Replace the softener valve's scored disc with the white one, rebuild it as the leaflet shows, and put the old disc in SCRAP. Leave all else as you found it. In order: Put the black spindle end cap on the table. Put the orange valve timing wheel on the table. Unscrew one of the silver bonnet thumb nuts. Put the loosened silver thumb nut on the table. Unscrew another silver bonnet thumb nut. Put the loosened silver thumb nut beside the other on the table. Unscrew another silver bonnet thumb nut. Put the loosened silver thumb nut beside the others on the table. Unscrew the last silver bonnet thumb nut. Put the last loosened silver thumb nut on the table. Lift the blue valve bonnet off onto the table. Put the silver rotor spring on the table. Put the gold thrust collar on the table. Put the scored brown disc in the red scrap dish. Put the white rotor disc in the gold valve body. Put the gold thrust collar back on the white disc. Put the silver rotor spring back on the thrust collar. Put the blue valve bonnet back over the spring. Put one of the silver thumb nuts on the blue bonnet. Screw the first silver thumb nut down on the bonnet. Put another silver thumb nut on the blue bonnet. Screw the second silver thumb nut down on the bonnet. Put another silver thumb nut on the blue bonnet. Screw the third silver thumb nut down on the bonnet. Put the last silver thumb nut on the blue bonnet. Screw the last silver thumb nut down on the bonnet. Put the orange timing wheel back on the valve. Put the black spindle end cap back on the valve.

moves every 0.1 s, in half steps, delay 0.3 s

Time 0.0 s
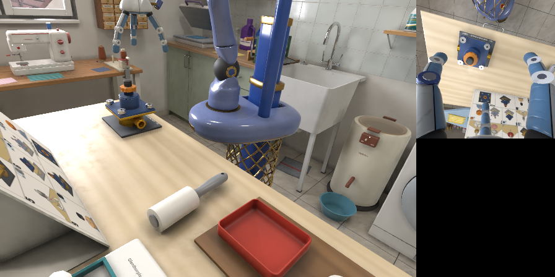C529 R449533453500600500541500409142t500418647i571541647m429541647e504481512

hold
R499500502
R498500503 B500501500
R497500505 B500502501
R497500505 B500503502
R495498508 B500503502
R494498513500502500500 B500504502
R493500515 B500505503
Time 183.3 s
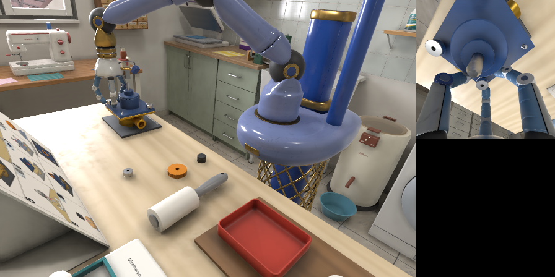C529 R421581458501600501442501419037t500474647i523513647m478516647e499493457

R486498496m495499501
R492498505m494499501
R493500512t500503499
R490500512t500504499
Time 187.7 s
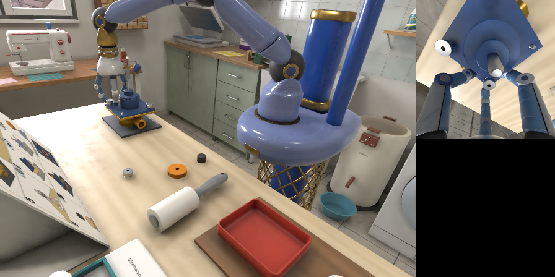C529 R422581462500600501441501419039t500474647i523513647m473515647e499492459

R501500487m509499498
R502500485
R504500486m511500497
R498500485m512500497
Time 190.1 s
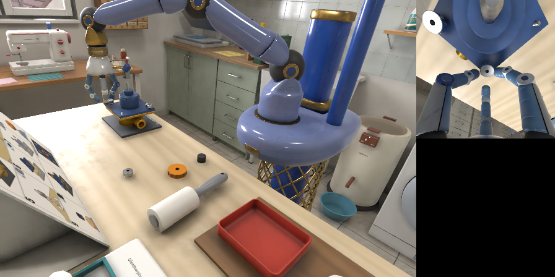C529 R414581463501600501442501419033t500480645i524515647m478513646e493501460

R513500501t500497501i498494499
R514500504i498493499
R512498507
R510498511i498492498
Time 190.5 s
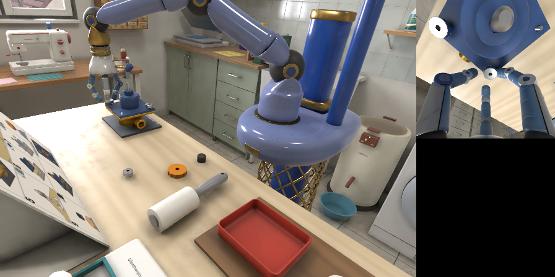C529 R416581463500600501441501419038t500474646i524517647m478513646e495498460

R510500511i497491498
R507500511i495491497
R504500512
R509500501i493496498
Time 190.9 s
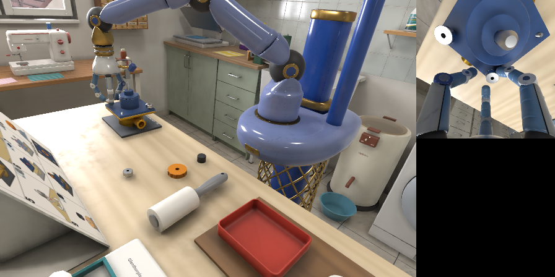C529 R418581465500600501441501419039t500474647i526514648m478513646e497496460

R514500490i494497498
R516498482i495499499
R516498482i500504501
R509500486i502506502
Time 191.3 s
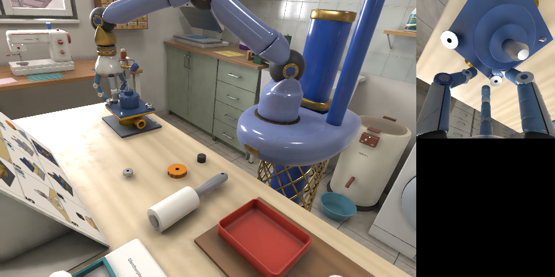C529 R420581465500600501441501419034t500474647i521507645m478513646e498494461

R500500488m502500500
R498500489m504501500
R499500487i501501500m505502500
R499500487m506502499
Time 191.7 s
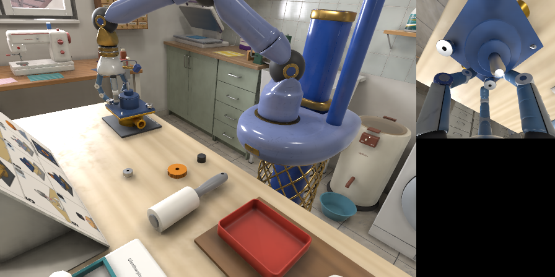C529 R422581462500600501441501419037t500474647i522512647m473511647e499492459

R501500487m508502499
R504500486m509502498
R504500486m510502498
R497500486m511501498
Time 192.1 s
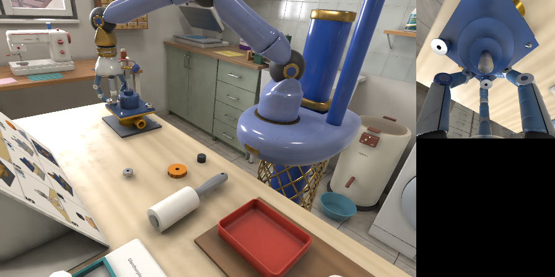C529 R421581460500600501441501419039t500474647i522513647m472512648e499492458

R487500487m511499497
R482500487m507497498
R481502488m498498500
R488500497m495498501
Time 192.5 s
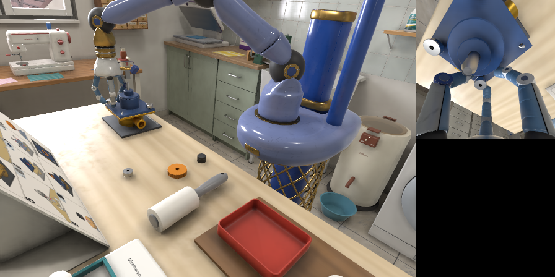C529 R420581457501600501442501419034t500474647i522513647m483515646e498493457

R494500506
R494500510t500504499m497500501
R491500511
R489500510t500505498
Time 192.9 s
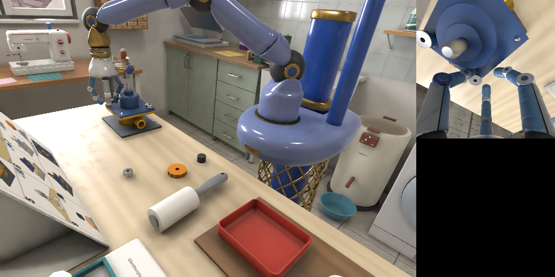C529 R418581456501600501441501419036t500471647i522513647m479513646e496496457

R487500509m499500500
R485500505t500506498
R487500501t500507498
R487500499
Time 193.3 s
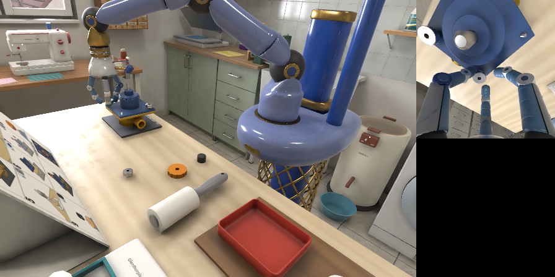C529 R417581459501600501441501419037t500471647i522513647m478513647e495498458

R488500497t500508498
R500500500
R514500504t500509498
R523500505
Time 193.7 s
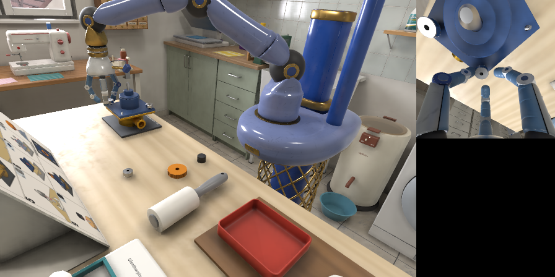C529 R414581460501600501441501419037t500472647i522513647m478513647e493500458

R523500505
R515498502
R506498502t500500499
Rt500496501
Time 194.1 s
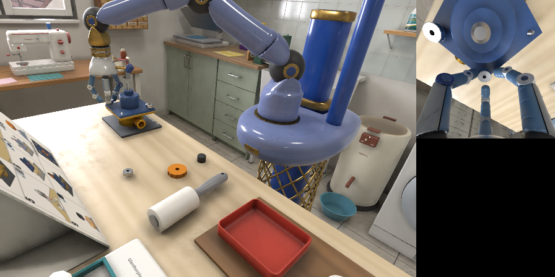C529 R418581461500600501442501419033t500478646i522513647m478513647e496496459

Rt500495501
Rt500496501
hold
R499500502
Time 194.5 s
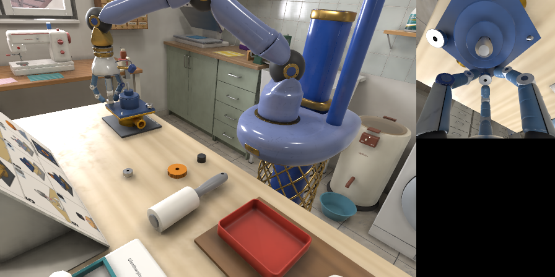C529 R419581461501600501442501419034t500476646i522513647m478513647e497495459

R491500506
R484500514
R480500516
R481498514
R492500509
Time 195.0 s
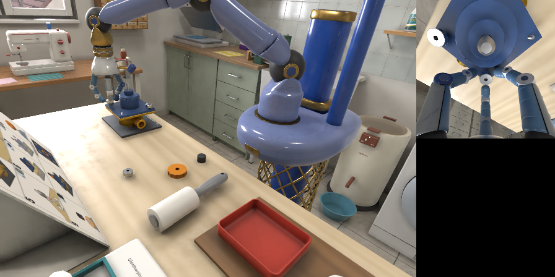C529 R417581462501600501442501419035t500475646i522513647m478513647e495497459

R503500502i495497499
R510500499i493496498
R511500502i494495498
R511498505i495494498
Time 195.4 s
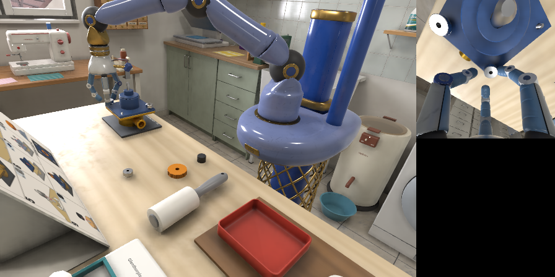C529 R415581464501600501441501419039t500475646i527516648m478513647e494499460

R512498507i496492498
R512500510i495491498
R511498512
R508498514i494490497
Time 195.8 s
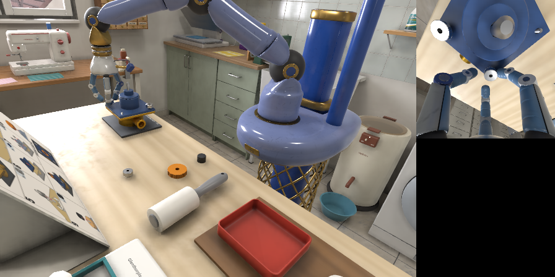C529 R417581464501600501441501419038t500474646i523518647m478513647e496497460

R506500513i493490496
R510500504i492491496
R514500492i491494496
R517498485i494497498
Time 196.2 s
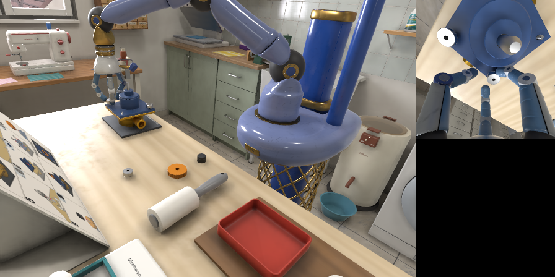C529 R419581465501600501442501419038t500474646i526513648m478513647e497495461

R516500482i500503501
R507500485i504506502
R500498488i505506503
R499500487m504502500
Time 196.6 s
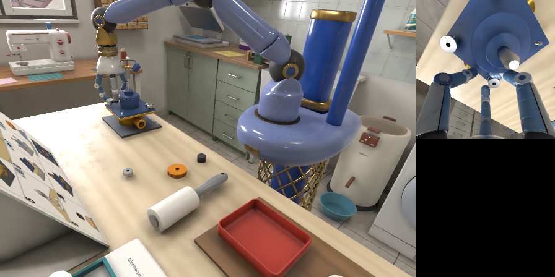C529 R422581464500600501441501419031t500474646i518506644m477513647e499492460

R499500487
R500500486m506503499
R501500487
R504500486m509503498
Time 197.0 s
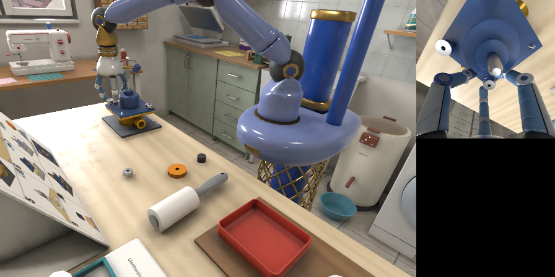C529 R422581462500600501441501419038t500474646i522513647m473510648e499492459

R503500488m510502498
R498500496m512502497
R490500505m512500497
R485500509m510498497
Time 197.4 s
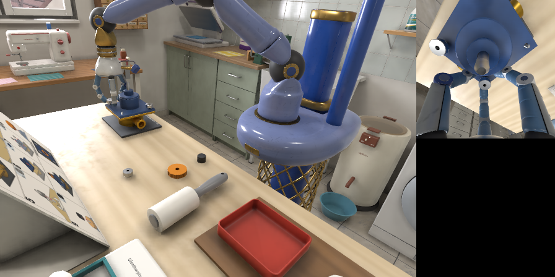C529 R422581460500600501441501419039t500474646i522513647m472514648e499492458

R485500509m507497498
R491500506m504498499
Rm497498501
Rm494499502
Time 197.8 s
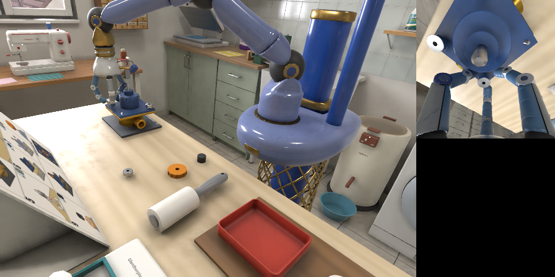C529 R419581460501600501442501419034t500474646i522513647m483516645e497495459

Rm493499502
hold
Rm498500500
R500498500500508500500t500502501i499499500m501499500
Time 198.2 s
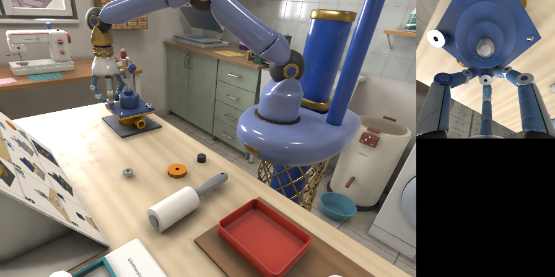C529 R419581461501600501442501419034t500474646i522513647m480513646e497495459

R500500500500546500500t500502499i495497498m505497498
R500500500500580500500t500501500i499499500m501499500
R498500499500560500500
R500500500500524500500
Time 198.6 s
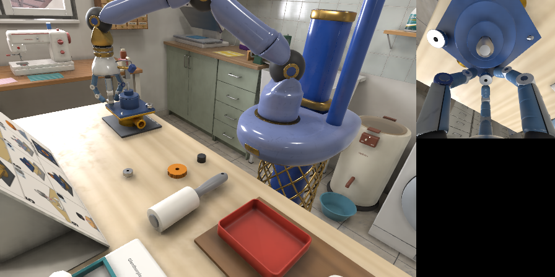C529 R419581461501600501436501423034t500475647i522512647m478512647e497495458

R500500500
hold
Rt500502500i497499500m502499500
Rt500505500i495498500m504498500
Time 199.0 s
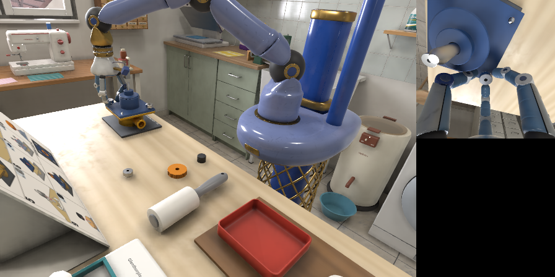C529 R418581461501600500413501450032t500476646i521511647m479512646e496496456

Rm504498500
Rt500505500i495497500m504498500
Rt500505500i495497500m504498500
Rt500500501i500500499m504497500
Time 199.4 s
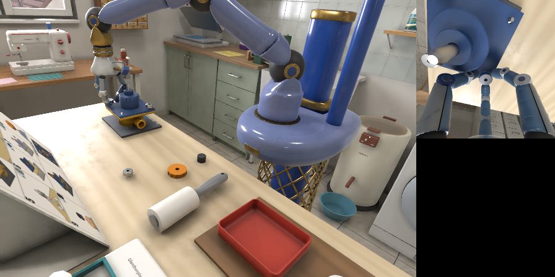C529 R418581461501600500414501450025t500480646i517510647m482510647e496496456

Rt500502498i495497497m504498498
Rt500507496i489494494m509495495
R500500500500492500500t500509496i487492494m510494494
R502498501500454500500
R502496501500412500500i489493495
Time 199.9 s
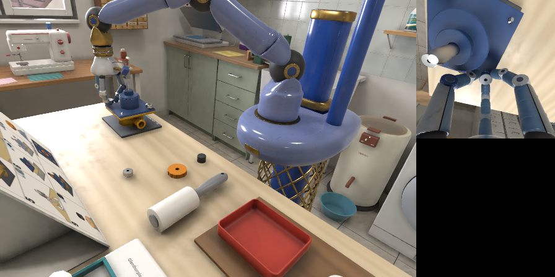C529 R418581461501600500414501449020t500482646i515509646m485509646e496496457

R502496501500392500500i489492494m511495494
R500496500500396500500t500509496i488490493m513494493
R500496500500434500500t500511495i487489492m515494492
Ri486489492
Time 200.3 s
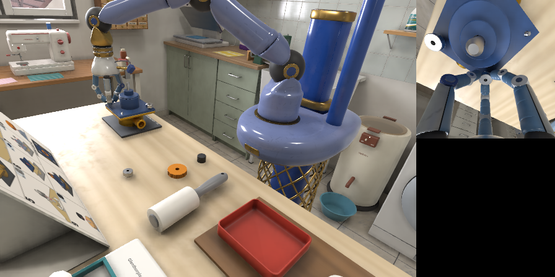C529 R418581461501600501452501412019t500482646i514510647m484508646e497495459

R502496501500496500500
hold
hold
Rt500508496i489492494m511495494
